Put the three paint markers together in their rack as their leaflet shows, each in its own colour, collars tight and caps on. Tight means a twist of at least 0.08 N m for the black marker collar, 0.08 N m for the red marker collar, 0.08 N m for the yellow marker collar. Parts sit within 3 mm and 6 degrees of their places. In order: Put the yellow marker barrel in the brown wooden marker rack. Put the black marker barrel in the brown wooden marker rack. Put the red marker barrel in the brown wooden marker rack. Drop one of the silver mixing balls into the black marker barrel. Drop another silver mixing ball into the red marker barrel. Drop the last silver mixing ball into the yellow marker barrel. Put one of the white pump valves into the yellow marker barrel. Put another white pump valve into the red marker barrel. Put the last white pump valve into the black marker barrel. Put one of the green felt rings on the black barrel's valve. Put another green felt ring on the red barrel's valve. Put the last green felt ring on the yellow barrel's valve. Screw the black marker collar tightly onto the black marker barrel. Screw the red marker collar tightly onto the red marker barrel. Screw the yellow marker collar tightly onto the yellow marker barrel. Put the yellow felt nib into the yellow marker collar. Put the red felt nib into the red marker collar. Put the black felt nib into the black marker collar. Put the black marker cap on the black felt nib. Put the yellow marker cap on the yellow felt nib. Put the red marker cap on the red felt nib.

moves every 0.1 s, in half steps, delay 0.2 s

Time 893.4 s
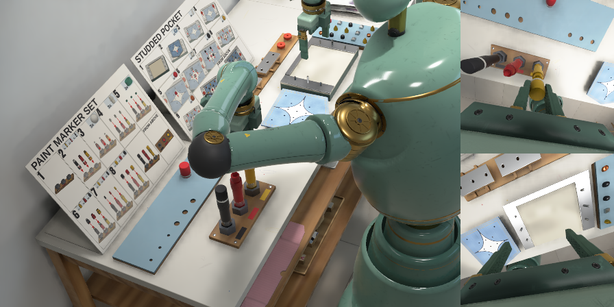C544 R524813678500600500558500582110e593758702 L472803567501600499544500590028e460738496

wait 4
L500502500
L499504502
L499506502
L499508502
L500508500
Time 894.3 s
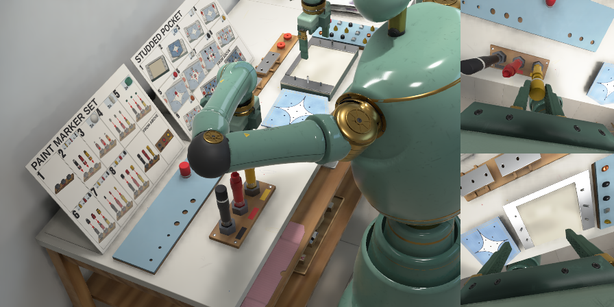C544 R524813678500600500558500582110e593758702 L472804567501600499544500590028e460739497

L501508498
L501510498
L500510500
L500508500
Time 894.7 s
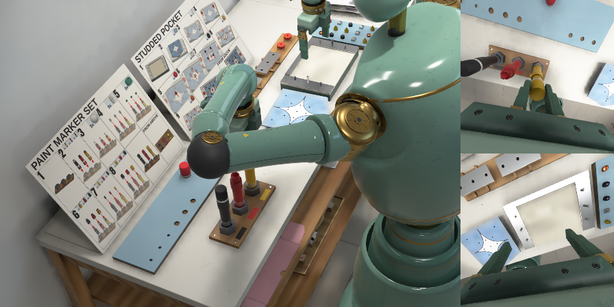C544 R524813678500600500558500582110e593758702 L472806567501600499544500590028e459740497

L501506498
L501504498
L500504500
L500504500
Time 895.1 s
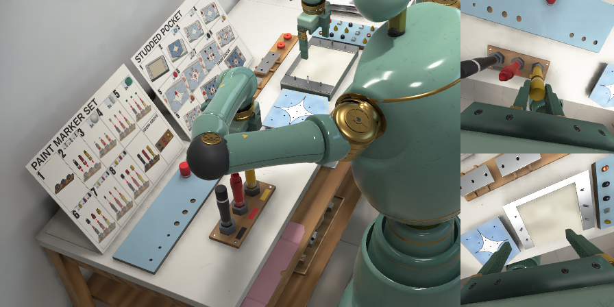C544 R524813678500600500558500582110e593758702 L472808567501600499544500590028e459740497

L500504500
L503502499
L503502499e502492501
Le502492501
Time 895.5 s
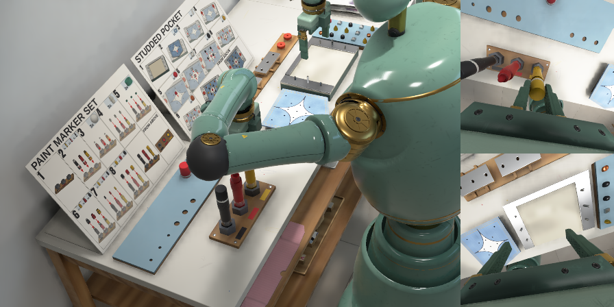C544 R524813678500600500558500582110e593758702 L472809568501600499544500590028e459741497

hold
hold
hold
L500502500
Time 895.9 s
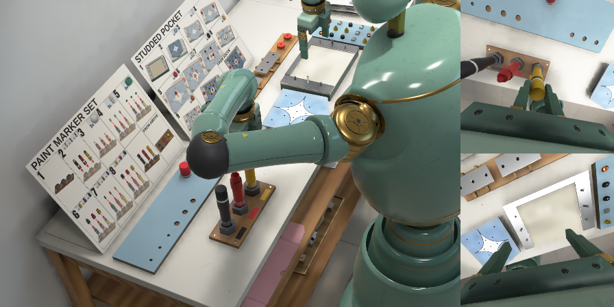C544 R524813678500600500558500582110e592758703 L472809568501600499544500590028e459740498

L500506500
L501508498
L501508498
L500508500
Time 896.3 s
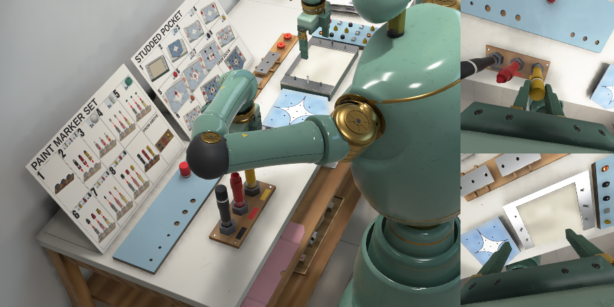C544 R524813678500600500558500582110e592758703 L472810568501600499544500590028e459740498

L500508500
L502506501
L501510498
L501512498
